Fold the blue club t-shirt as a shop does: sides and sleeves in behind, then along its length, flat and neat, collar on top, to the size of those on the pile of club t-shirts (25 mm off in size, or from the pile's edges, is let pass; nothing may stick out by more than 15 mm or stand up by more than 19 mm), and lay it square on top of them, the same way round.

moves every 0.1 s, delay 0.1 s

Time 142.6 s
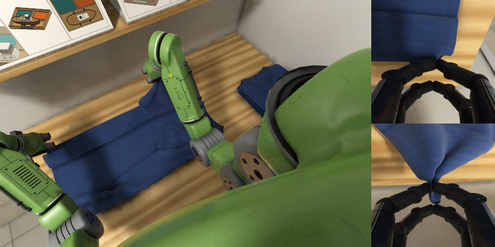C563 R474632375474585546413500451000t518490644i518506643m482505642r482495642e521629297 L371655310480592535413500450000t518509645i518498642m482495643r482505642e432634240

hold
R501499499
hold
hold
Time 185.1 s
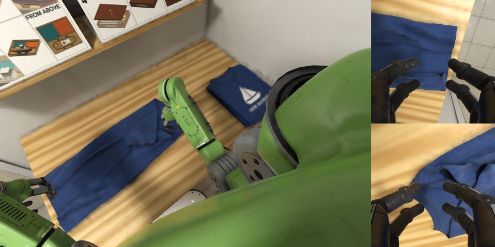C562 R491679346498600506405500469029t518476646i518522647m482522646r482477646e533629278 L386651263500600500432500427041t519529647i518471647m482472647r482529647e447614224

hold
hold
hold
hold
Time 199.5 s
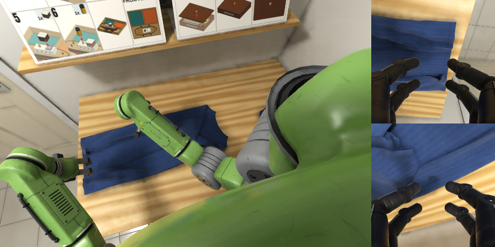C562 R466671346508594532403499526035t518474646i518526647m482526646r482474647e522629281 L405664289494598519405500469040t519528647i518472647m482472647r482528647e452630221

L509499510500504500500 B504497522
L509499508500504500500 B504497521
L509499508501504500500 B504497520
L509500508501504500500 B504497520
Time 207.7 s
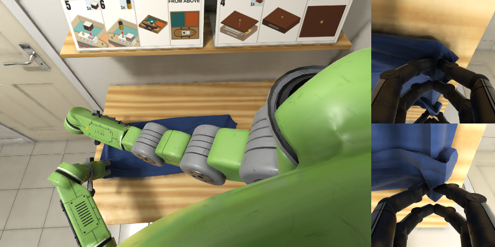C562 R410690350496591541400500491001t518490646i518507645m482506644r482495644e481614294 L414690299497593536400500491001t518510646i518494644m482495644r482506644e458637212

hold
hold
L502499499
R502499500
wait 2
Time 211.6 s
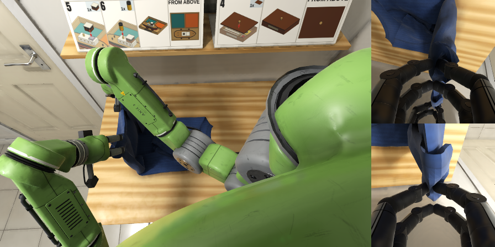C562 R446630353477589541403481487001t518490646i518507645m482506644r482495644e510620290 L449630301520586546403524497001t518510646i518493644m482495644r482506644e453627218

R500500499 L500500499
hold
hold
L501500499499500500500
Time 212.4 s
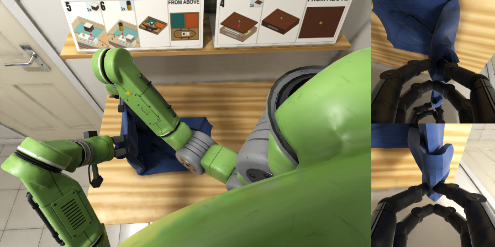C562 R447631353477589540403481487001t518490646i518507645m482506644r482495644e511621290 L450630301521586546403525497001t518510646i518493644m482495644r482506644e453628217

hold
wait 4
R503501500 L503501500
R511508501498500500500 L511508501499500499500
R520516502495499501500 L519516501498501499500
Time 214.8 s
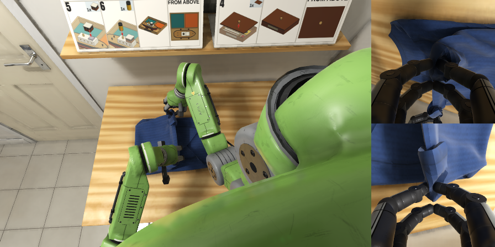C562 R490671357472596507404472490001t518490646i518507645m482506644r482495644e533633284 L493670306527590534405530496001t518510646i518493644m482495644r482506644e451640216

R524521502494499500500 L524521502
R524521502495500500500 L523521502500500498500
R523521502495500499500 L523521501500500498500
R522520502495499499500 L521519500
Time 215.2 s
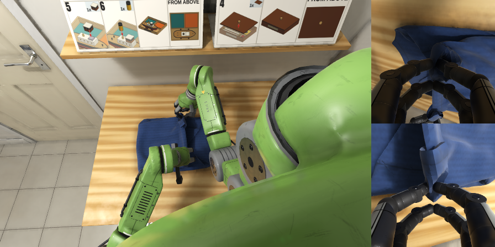C563 R500681359471596498405471492001t518490646i518507645m482506644r482495644e534634286 L503679306529590532405532496001t518510646i518493644m482495644r482506644e452641219

R514511501 L512511500500500499500
R504503499
hold
L499499498
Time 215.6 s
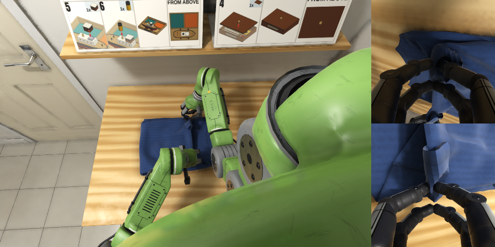C563 R506686359471595493405471492001t518490646i518507645m482506644r482495644e535634287 L509685307530590532405532496001t518510646i518493644m482495644r482506644e452641220

R500499499500500500500
hold
L499500499
hold
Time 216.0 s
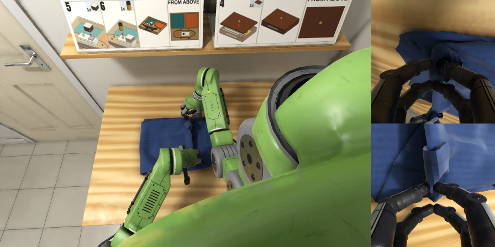C562 R506686359471596493405471492001t518490646i518507645m482506644r482495644e535634288 L509685307530590532406533496001t518510646i518493644m482495644r482506644e453641221

hold
hold
R505502500499500501500 L506503499
R511506501498500501500 L512506500500500499500
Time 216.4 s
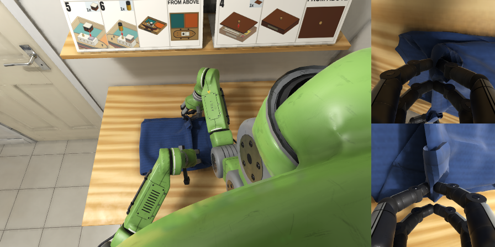C562 R507687359471595492405471492001t518490646i518507645m482506644r482495644e535634288 L509685307530590532406533496001t518510646i518493644m482495644r482506644e452641220

R513507501498500501500 L514507500
R513507501498500501500 L514507500500501499500
R512506501498499501500 L512506500
R510506500498499501500 L510506499500500499500
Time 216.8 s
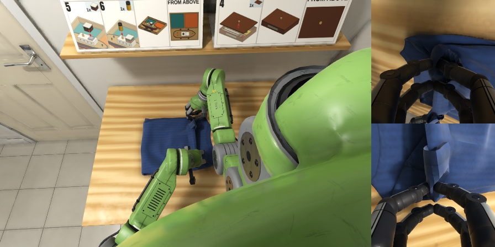C563 R512690360469595489405468493001t518490646i518507645m482506644r482495644e536634289 L515688307531590532406534497001t518510646i518493644m482495644r482506644e454642222

R509505500 L509505499
R508505500 L509506499
R508505500 L508505499
R507504499 L507504500
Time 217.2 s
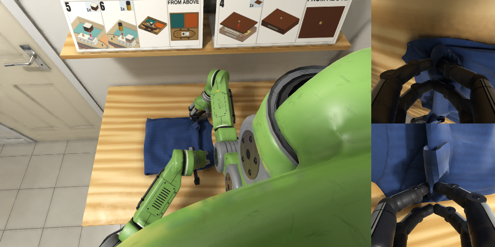C562 R516693360468594487406467493001t518490646i518507645m482506644r482495644e537634291 L519691307531589532406534497001t518510646i518493645m482495644r482506644e455642224

R504502499
R501501499 L501501499
hold
hold
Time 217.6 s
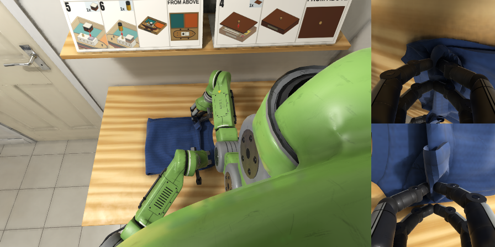C563 R517694360469594488406468493001t518490646i518507645m482506644r482495644e537634291 L521692307531589532406534497001t518510646i518493645m482495644r482506644e456642225

hold
hold
hold
R499499498
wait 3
Rt500511495i500486494m500488495r500512495 Lt500489495i500513494m500512494r500488494
Rt500505498i500494498m500496499r500504499 Lt500495498i500505498m500504498r500496498
Rt500498500i500504501m500506502r500494502 Lt500502500i500496501m500494501r500506501
Rt500495500i500507501m500509502r500491502 Lt500505501i500492502m500491502r500509502
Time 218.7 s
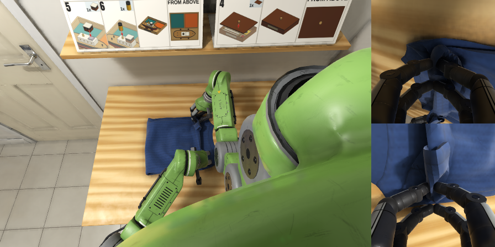C563 R517694360469594488406468493002t518490646i518508645m482506644r482494645e537634291 L521692308532589532406534497002t518510646i518493645m482494644r482506644e456642225

Rt500495501i500507502 Lt501505501i500492502m500492502
Ri500505501 Lt501505501
Rt500495500i500506500m500506500r500494500 Lt500508501i500494501m500494501r500507501
Rt500493500i500507500m500508500r500492500 Lt500511500i500493500m500492500r500509501
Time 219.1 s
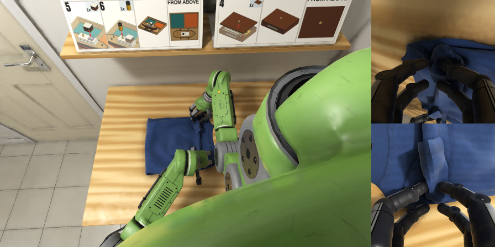C563 R517694360469594488406468493014t518485647i518515647m482514646r482486647e537634291 L521692308532589532406534497014t519515647i518485647m482486646r482513646e456642225

Lt500510500m500493500
Lr500504500
hold
Li500502500m500501500r500498500
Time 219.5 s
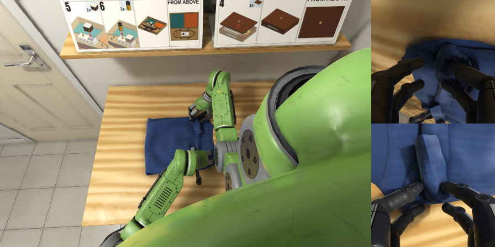C563 R517694360469594488406468493027t518478647i518522647m482522646r482478647e537634291 L521692308532589532406534497032t519526647i518478647m482478647r482521647e456642225

Lt500495499i500508498m500507498r500493498
Lt500490498i500514496m500513496r500487496
Lt500488496i500516494m500516494r500485494
Lt500493498i500509497m500509497r500491497
Rt500495500i500506500m500505500r500495500 Lt500499500i500502500m500502500r500498500
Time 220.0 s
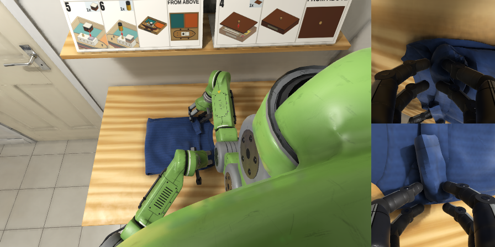C563 R517694360469594488406468493028t518478647i518522647m482522646r482478647e537634291 L521692308532589532406534497015t519519645i518488644m482487644r482512644e456642225

Rt500493500i500507500m500507500r500493500 Lt500506502i500490503m500491503r500509503
Lt500512503i500481504m500482504r500519504
Lt500512502i500480503m500481503r500520503
Lm500486502
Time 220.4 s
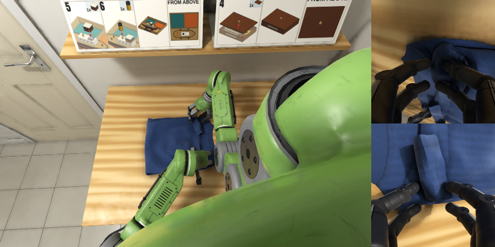C563 R517694360469594488406468493040t518472647i518528647m482528646r482472647e537634291 L521692307532589532406534497020t519521645i518485645m482485645r482515645e456642225

Lt500505501r500507501
Lt500504500
hold
hold
Lr500501500
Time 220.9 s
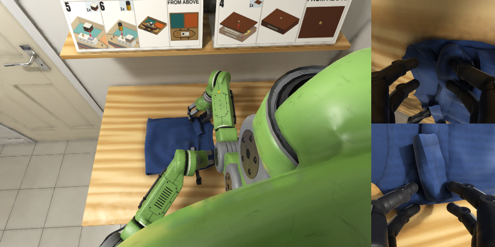C563 R517694360469594488406468493041t518471647i518529647m482529646r482471647e537634291 L521692308532589532406534497043t519530646i518472646m482471647r482528646e456642225

R499497499 L499497499
R499493499 L499493499
R500490499 L500490498t499501501
R500487499 L500488498t500499500
R499486499 L500488498t500498499i500504499m500504499r500496499
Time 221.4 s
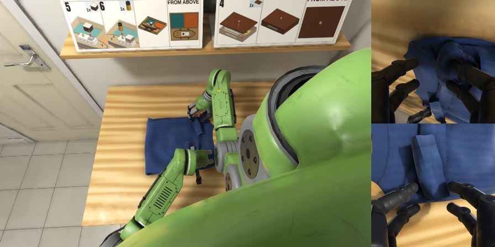C563 R517692360469594488406468493041t518471647i518529647m482529646r482471647e537634291 L521690307532589532406534497043t518531646i518471646m482471647r482529646e456642225

R499488499 L500489499t500493498i500509498m500510498r500490498
R500492499 L500492500t500499500i500499500m500499500r500501500
Lt500501501i500496501r500504501
L500498499
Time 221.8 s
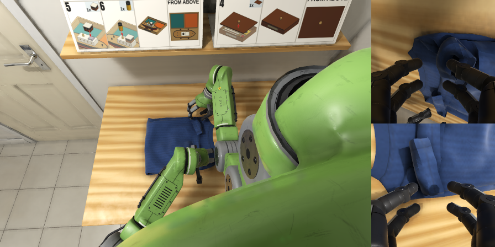C562 R517687360469594488406468493041t518471647i518529647m482529646r482471647e537633291 L521686307532589532406534497034t518526645i518477645m482477645r482523645e456641226

hold
hold
L496497498
L493494498
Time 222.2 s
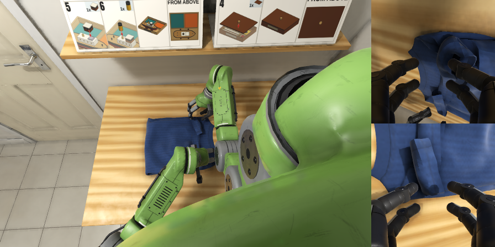C563 R517687360469594488406468493041t518471647i518529647m482529646r482471647e537633291 L521685307532589532406534497041t518529647i518471646m482471646r482529647e456641226

L491492498
L490491498
L491491498
L493492498
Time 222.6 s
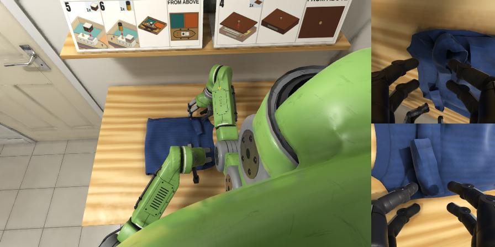C563 R517687360469594488406468493041t518471647i518529647m482529646r482471647e537633291 L517682307532589532406534497042t518529647i518471646m482471646r482529647e455641224

L495496498
hold
hold
hold
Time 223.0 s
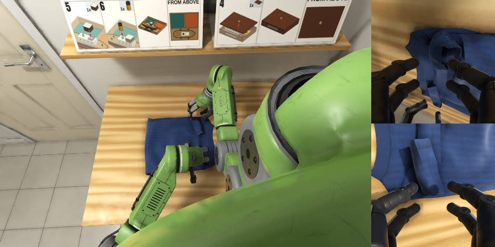C562 R517687360469594488406468493041t518471647i518529647m482529646r482471647e537633291 L515680307532589532406534497042t518529647i518471646m482471646r482529647e454641224

R499496495501500495500t500497500i500503500m500503500r500497500 L496499499t500503500i500497500m500498500r500503500
R498493491503500489500t500498500m500502500 L492499498m500497500
R497493489504500487500t500495500i500506500m500505500r500495500 L491498497t500505500i500495500m500496500r500505500
R497494490504500487500t500498500i500502500m500502500r500498500 L491498498t500502500i500497500r500503500
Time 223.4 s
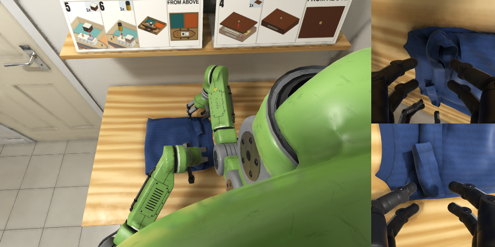C563 R517685358479597490403478492046t518469647i518531647m482531646r482469647e536633288 L513680307532589532406534497046t518531647i518469646m482469646r482531647e454641223

R497496491504500487500t500495500i500506500m500506500r500494500 L491499498t500504500i500495500m500495500r500505500
R498498492504500487500t500498500i500502500m500503500r500498500 L492499498i500497500m500497500r500503500
R498498493504499487500t500494500i500507500m500507500r500493500 L493499499t500505500i500495500m500495500r500505500
R498499494504499487500t500498500i500502500m500502500r500498500 L494499499t500503500i500498500m500497500r500502500
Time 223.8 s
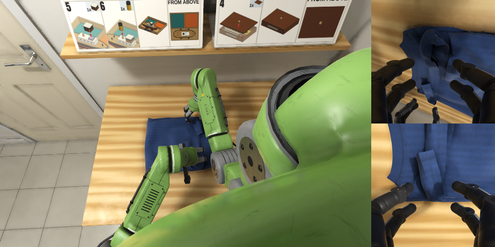C562 R517684355498600496400498492055t518464647i518535647m482536646r482465647e535633284 L509680307532589532406535497055t518535646i518465646m482465646r482535646e453641221

R497499495504500487500t500493500i500507500m500507500r500493500 L496499499t500505500i500495500m500495500r500505500
R497500495504500488500 L497499499
R498503496502500492500
R499508497
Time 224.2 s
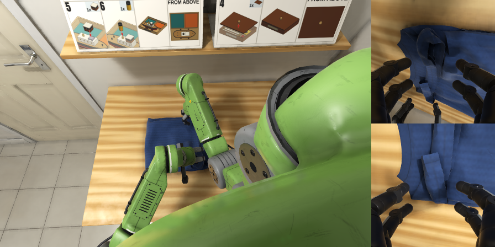C562 R516684354517599502402517491068t518458647i518542647m482542646r482458647e533633282 L508679307532589532406534497065t518540646i518460646m482460646r482540647e452641221

R499513498500500499500
R499517499500500499500
R499515499501500498500
R500511498
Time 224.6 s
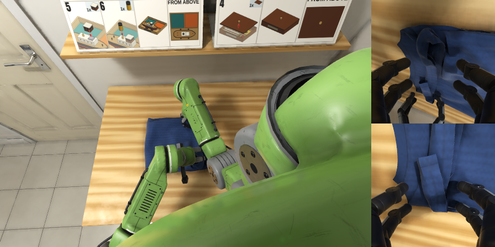C562 R516691353519598501402520492070t518457647i518543647m482543646r482457647e533634281 L508679307532589532406534497066t518541646i518459646m482460646r482540646e452641221

R504506498
R509502499
R516501500500500500500
R522501501
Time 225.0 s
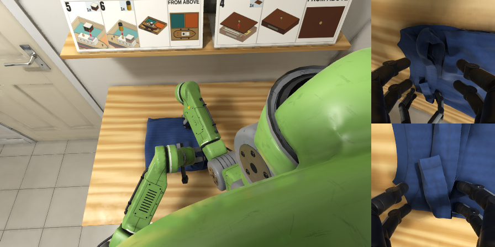C562 R518693353520598502402520492070t518457647i518543647m482543646r482457647e533635280 L508679307532589532406534497066t518541646i518459646m482460646r482540646e452641221

R524500502
R524500502
R523501501500500500500
R522501501500500501500
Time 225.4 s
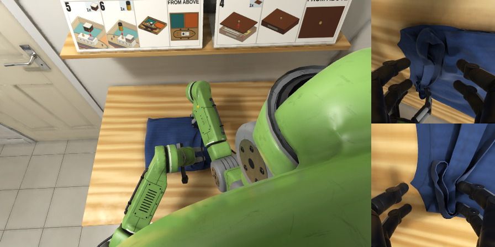C562 R527694354520598502402520492070t518457647i518543647m482543646r482457647e535636279 L508679307532589532406534497066t518541646i518459646m482460646r482540646e452641221

R521501501
R521502501500500501500
R520502501
R519500501500500502500m500499500r500501500
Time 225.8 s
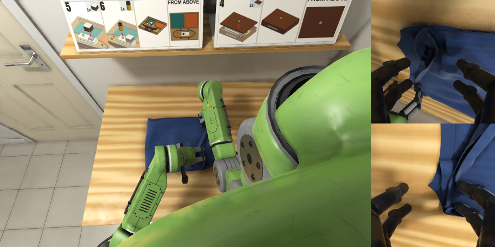C562 R537695355518598501402518491070t518457647i518543647m482543646r482457647e536636278 L508679307532589532406534497066t518541646i518459646m482460646r482540646e452641221

R518498502499500505500t500504500i500494500m500494500r500506500
R517496502498500509500t500502500i500498500m500498500r500502500
R516493502497500510500t500503500i500495500m500495500r500505500
R515490502497500511500t500508499i500489499m500489499r500511499
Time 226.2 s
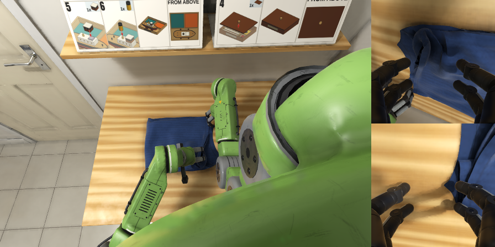C562 R546694356507600499401507491065t518459647i518540647m482540646r482461647e538635279 L508679307532589532406534497066t518541646i518459646m482460646r482540646e452641221

R513487503497500511500t500502500i500497500m500497500r500503500
R511487503497501510500i500502500m500502500r500497500
R507491501498500506500
hold
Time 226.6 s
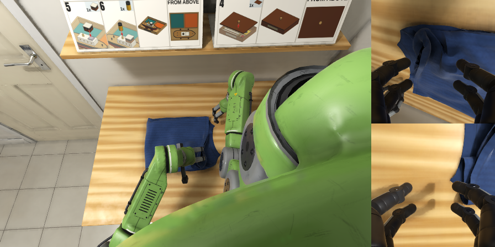C562 R551689357492600495401491492058t518462647i518537647m482537646r482464647e540633285 L508679307532589532406534497066t518541646i518459646m482460646r482540646e452641220

hold
hold
hold
R509496501499501502500r500501500 L500509498
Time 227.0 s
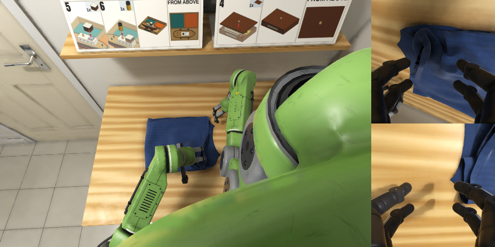C562 R551689357491599494401491491061t518462647i518538647m482538646r482461646e541633285 L508679307532589532406534497066t518541646i518459646m482460646r482540646e452641221

R519494503498501504500t500501500i500499500m500499500 L501519497499500500500t500499500i500501500m500501500r500499500
R523494503498500504500t500504499i500494499m500494499r500506499 L503520498
R523493503499500504500t500502500i500498500m500498500r500502500 L504517499499501500500
R521493503499500504500t500503500i500496500m500496500r500504500 L505513498498501499500t500496500i500506500m500506500r500494500
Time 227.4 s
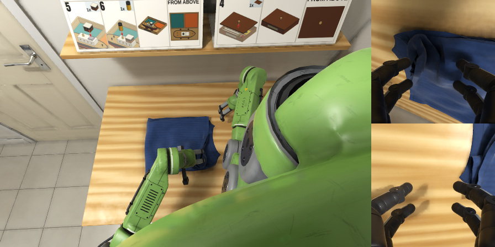C562 R558687358486599492401485492055t518464646i518536646m482535646r482464646e544631289 L508687306531590531406534496064t518540646i518460646m482460646r482540646e452641220

R519493503499500504500t500501500i500499500m500500501r500500501 L506509497t500499500i500501500m500501500r500499500
R518494503498500504500i500499500 L508505498
R516495502498500504500t500501500i500499500m500499500r500501500 L512502499500500500500
R514495501499500504500m500499500r500501500 L516501501
